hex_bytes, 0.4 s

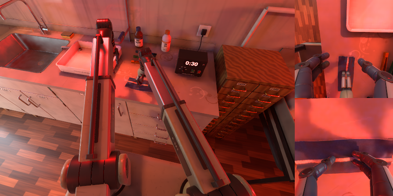R -16 696 598, -1 100 0, -98 -1 21, 41, tips 0 -29 145, 12 28 147, -12 28 147. L -196 564 623, 0 100 1, 25 0 97, 70, tips 0 44 145, 12 -43 147, -12 -44 146. Camera 1615, 0 82 57, 100 0 0

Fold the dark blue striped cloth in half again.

7FC805824800800800AB28007EC80A8008008008008008007FA8017FC80080080071F800800800800800800800800800
